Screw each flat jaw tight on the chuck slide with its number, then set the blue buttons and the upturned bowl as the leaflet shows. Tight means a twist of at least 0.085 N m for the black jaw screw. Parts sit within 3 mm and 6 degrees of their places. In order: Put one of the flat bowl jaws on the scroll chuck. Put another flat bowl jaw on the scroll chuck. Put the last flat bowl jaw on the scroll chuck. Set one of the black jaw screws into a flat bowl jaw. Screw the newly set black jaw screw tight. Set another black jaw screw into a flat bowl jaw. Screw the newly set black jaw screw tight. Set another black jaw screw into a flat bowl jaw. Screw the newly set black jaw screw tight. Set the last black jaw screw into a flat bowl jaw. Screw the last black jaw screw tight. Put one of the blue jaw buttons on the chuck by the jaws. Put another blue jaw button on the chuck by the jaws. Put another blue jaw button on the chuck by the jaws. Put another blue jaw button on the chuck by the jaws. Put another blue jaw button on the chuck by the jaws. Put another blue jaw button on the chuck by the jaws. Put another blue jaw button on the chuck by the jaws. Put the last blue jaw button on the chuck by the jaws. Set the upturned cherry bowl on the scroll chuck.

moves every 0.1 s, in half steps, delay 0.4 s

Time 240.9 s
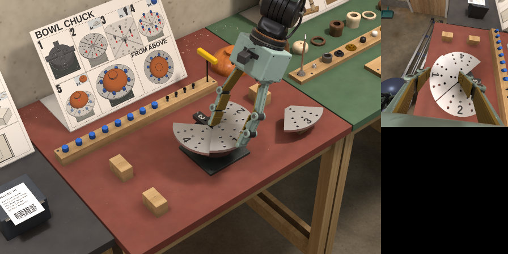C541 R521764557463588471439500579095e578577557

R502510500
R500510500
hold
R500498500
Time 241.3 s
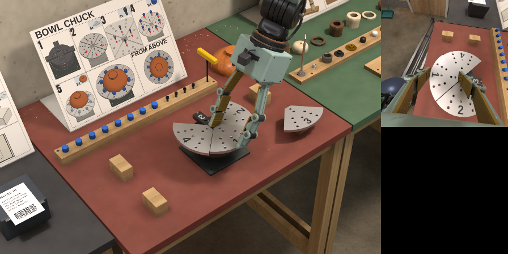C541 R522766557463588471439500579095e577578558

hold
hold
hold
hold
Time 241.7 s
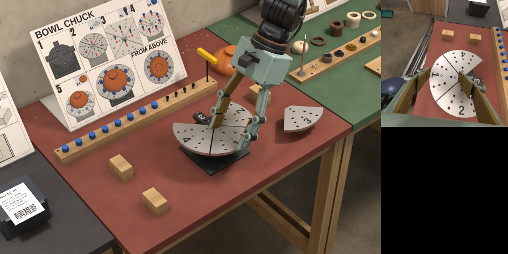C541 R522767557463588471439500579095e576579559

hold
R500500500500500500514
R500500500500500500510
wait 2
R500496500
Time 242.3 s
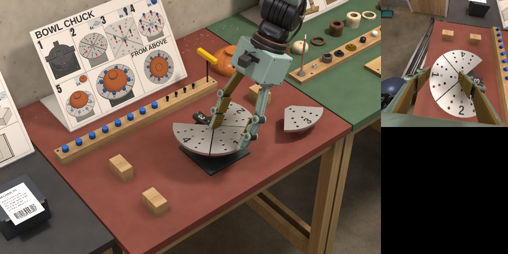C541 R522767557463588471439500579095e576579559

R500486500
R505476503
R521476513500500500506
R539480526500500500514
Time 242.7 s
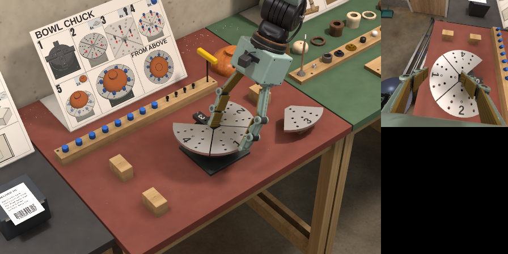C541 R522766557463588471439500579109e577578559

R560488542498500500509
R579498553
R590506561
R596510562
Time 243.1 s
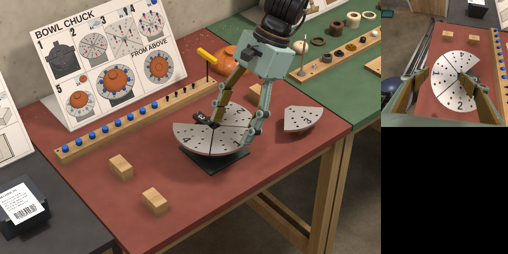C541 R526762560462588472439499579105e582575558

R596514560
R596522562
R594528562
R590532563
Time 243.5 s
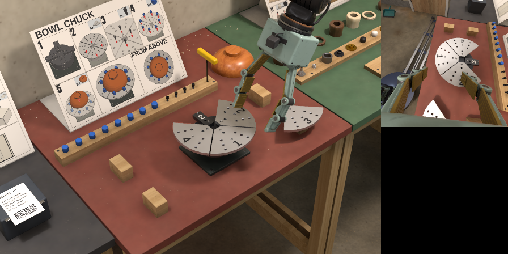C541 R544762572461587471439499579114e595575569

R579536553
R562540540
R539538526
R521528513
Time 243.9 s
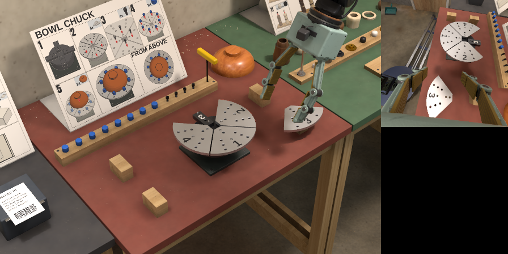C541 R563767585461587470439499579114e608579583

R505516505
R500506500
hold
hold
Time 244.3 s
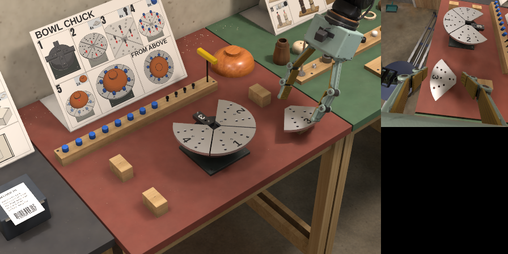C541 R572774591461587470439500579114e613585592

hold
hold
hold
R502508500
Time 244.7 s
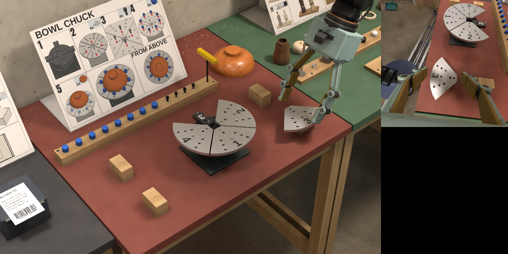C541 R572774591462588471439500579114e613585592

R502516500
R502520500
R502516500500500500472
hold
hold
